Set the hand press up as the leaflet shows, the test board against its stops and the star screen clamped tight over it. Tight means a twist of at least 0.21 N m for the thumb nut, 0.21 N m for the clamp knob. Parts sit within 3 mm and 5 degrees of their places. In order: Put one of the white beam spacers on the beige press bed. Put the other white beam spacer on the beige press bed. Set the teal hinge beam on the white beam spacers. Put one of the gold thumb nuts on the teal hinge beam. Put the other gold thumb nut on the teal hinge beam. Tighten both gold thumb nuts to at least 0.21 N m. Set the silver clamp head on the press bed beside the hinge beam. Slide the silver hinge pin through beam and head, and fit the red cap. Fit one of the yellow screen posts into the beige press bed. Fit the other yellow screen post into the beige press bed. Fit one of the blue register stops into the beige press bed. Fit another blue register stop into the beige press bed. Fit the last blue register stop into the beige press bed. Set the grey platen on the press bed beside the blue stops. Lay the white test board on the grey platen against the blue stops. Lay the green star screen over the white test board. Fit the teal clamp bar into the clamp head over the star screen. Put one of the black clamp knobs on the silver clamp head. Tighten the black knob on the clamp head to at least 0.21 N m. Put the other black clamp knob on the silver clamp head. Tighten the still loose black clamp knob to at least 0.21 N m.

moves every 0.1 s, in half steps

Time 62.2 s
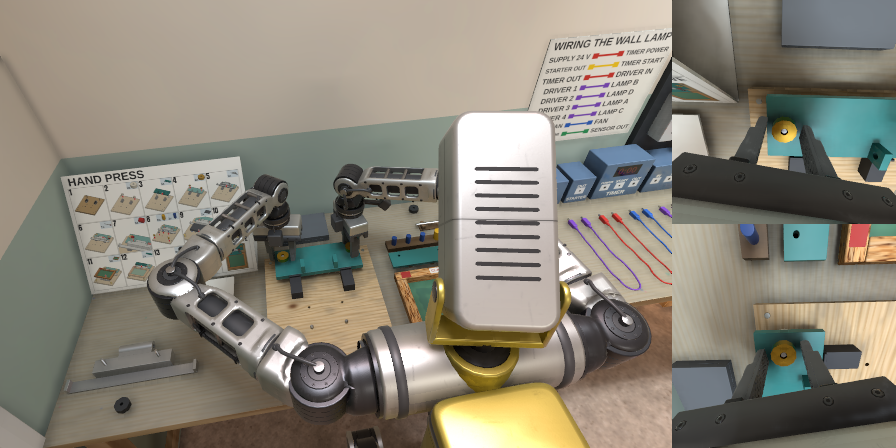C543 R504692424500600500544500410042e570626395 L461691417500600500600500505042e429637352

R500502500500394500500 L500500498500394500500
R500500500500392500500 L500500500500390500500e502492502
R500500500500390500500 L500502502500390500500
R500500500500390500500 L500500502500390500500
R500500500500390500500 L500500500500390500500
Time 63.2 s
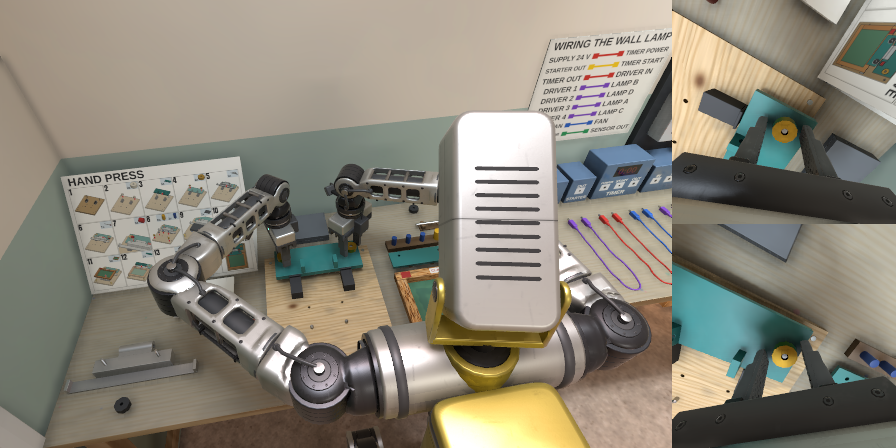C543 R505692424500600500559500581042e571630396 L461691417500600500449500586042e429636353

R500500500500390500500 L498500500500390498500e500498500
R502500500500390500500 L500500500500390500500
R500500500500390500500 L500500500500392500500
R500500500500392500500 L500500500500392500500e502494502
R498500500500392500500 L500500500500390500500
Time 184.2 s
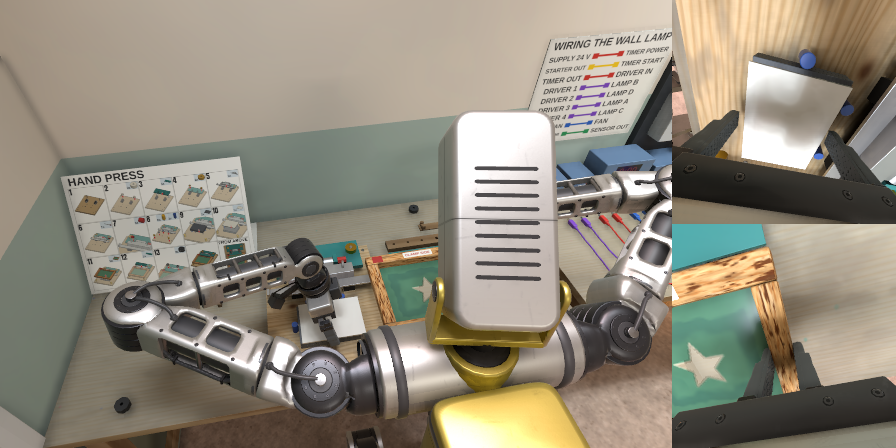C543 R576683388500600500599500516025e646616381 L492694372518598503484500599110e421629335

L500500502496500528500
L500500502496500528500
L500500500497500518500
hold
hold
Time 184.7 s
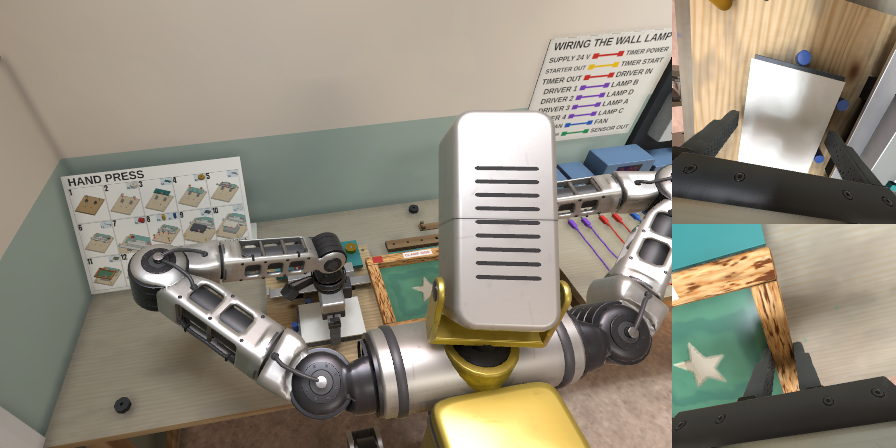C543 R576683388500600500599500516025e646616381 L492694373500600500484500599110e427622346

hold
L500502500
L500502500500500500479
L500502500
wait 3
L496502500
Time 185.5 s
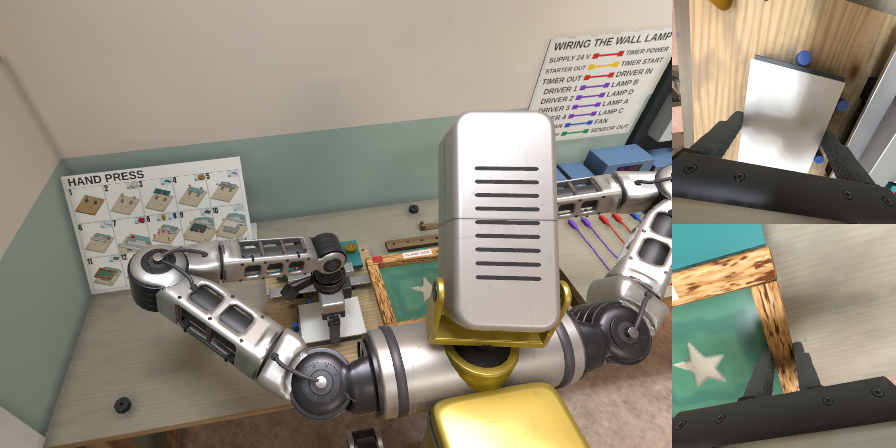C543 R576683388500600500599500516025e646616381 L492695373500600500484500599099e427623346

L492502502
L490502501
L490502503
hold
hold
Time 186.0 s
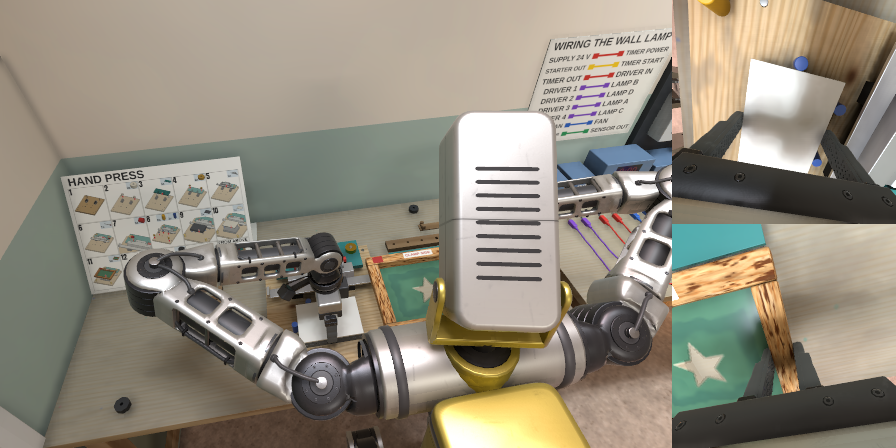C543 R576683388500600500599500516025e646616381 L490695373500600500484500599099e426623344

hold
hold
L498500502500500500514
hold
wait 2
L500498500
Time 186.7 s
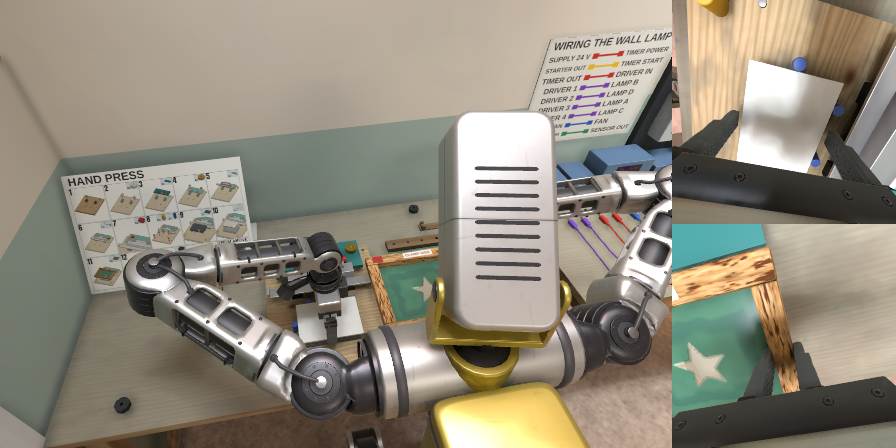C543 R576683388500600500599500516025e646616381 L490694373500600500484500599110e426623344

L500484500
L502464502
L509442513
L518428529
R500498500 L531432554
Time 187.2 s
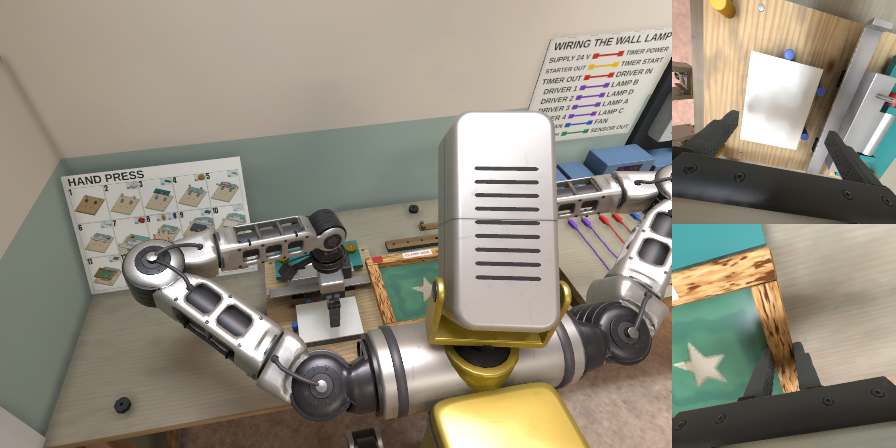C543 R576683388500600500599500516025e646616381 L493681378500600500484500599110e428618345

L542446574500502500460
L547462587e561468563
L549474591500500500500e565476564
L551484591e567488562
L551490589e567498558
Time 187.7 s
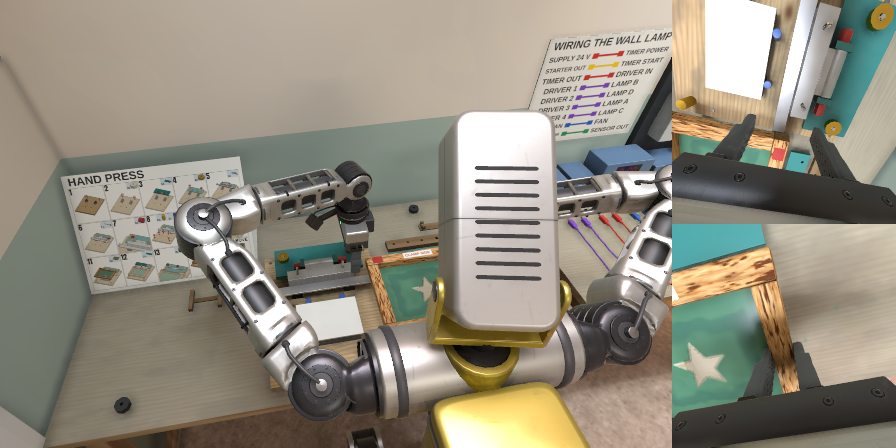C543 R576683388500600500599500516025e646616381 L506672401500600499484501599070e444611361

L551494591e571502556
L551498593e575508554
L551504595e579514550
R496496500 L549514595e584522547
R484478497 L543532587
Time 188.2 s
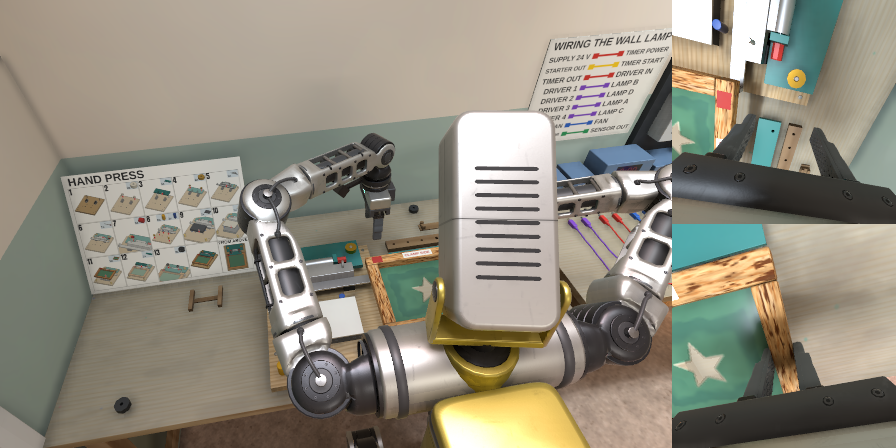C543 R575683388500600500599500516025e646616381 L520673427500600499484501599070e466614376

R468460492 L536548574
R441462487 L521552549
R415474481 L509546525
R403486481e400464537 L502530508
R403494481
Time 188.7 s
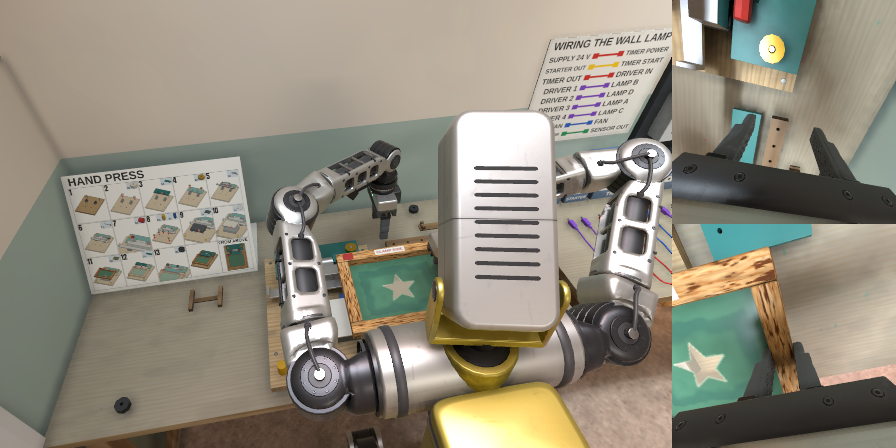C543 R556676384501600500599499516025e629607388 L524684436500600500484500599070e477623382

R403500481
R403504479 L498500500
R403508479
R403514479
R409524479
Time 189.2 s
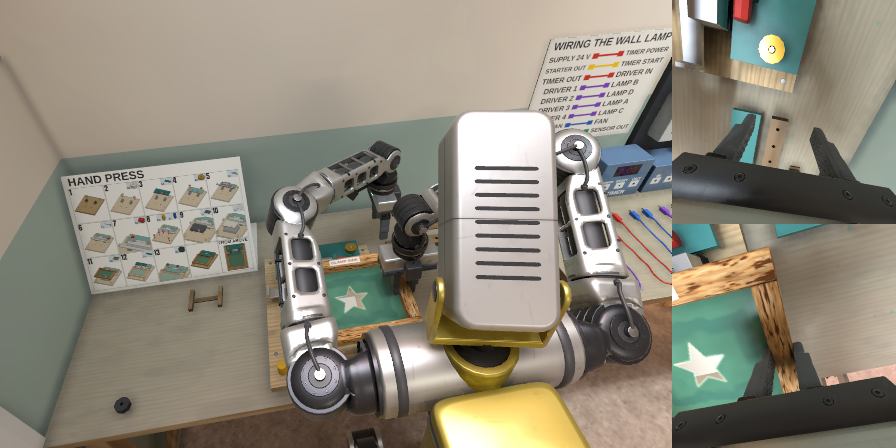C543 R530679378501600500599499516025e600604393 L524684436500600500484500599070e477623382

R421532484
R446536491
R470534496
R488520499
R496506500
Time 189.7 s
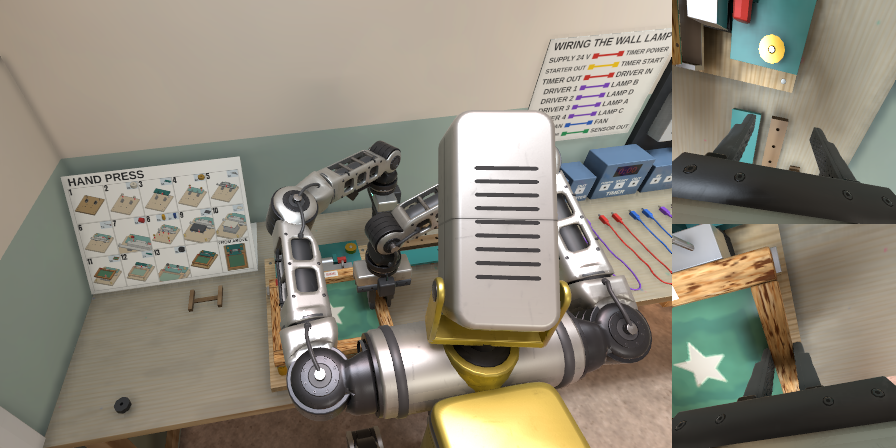C543 R519686376500600500599500516025e585609394 L524684436500600500484500599070e477623382

hold
hold
hold
R498504502
R498510504498498502500
R498512504
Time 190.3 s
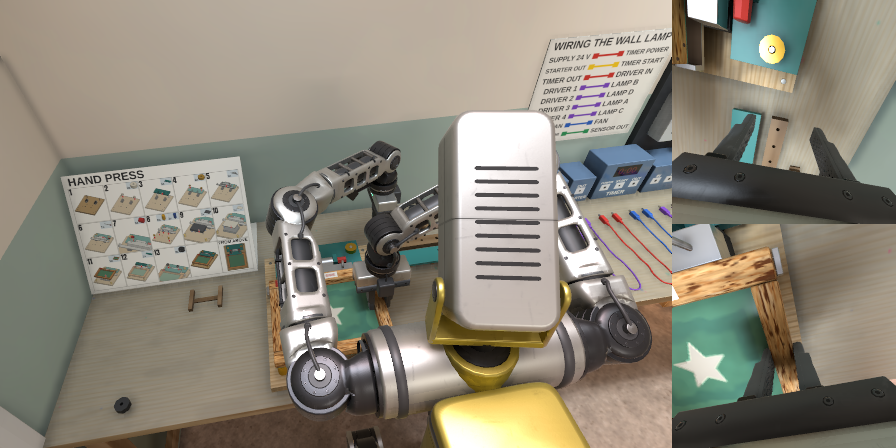C543 R519688376500600499599500517025e585610395 L524684436500600500484500599070e477623382

R500510502
R500512500
R500512498
hold
R500500500
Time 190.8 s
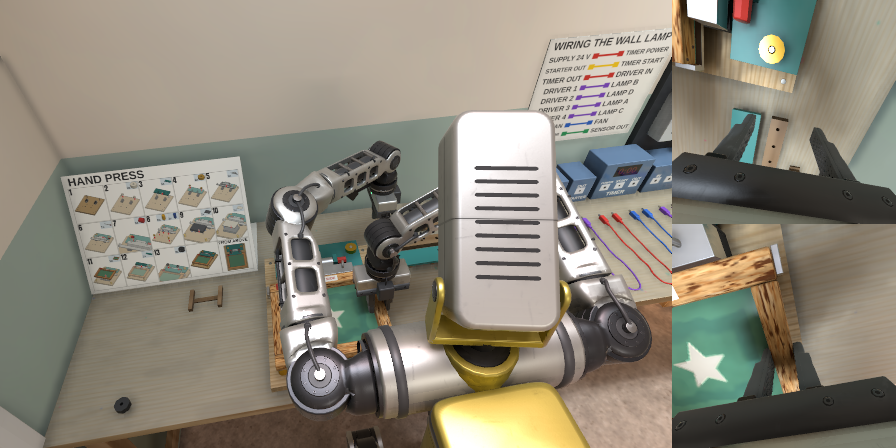C543 R519691376500600499599500517025e585611395 L524684436500600500484500599070e477623382

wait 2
R498502500
R498504500
R500504504
R502500508
R502500506
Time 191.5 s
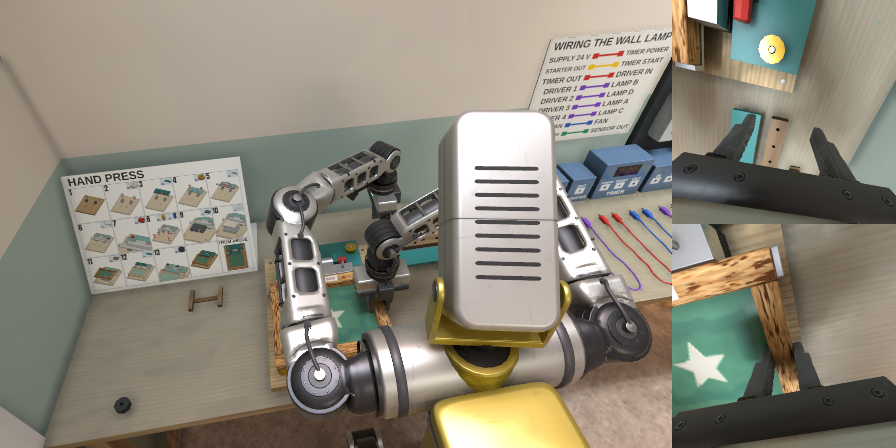C543 R519692377500600499599500517025e585612395 L524684436500600500484500599070e477623382

R500500502
hold
hold
R500502502500502500517
hold
R500500500
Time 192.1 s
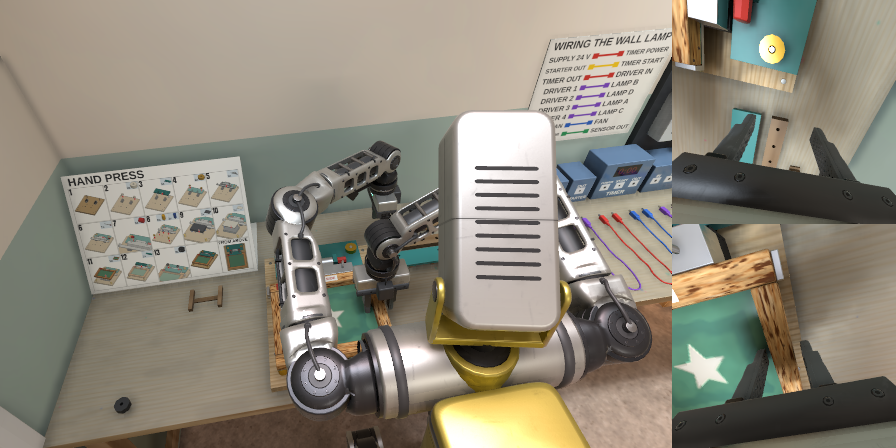C543 R519692378500600499599500517042e585612395 L524684436500600500484500599070e477623382

hold
R500484498 L512504495
R500456500 L535510486
R516446495504494500500 L559514475500500500492
R543460482514488503500e539454484 L576514468e542498504
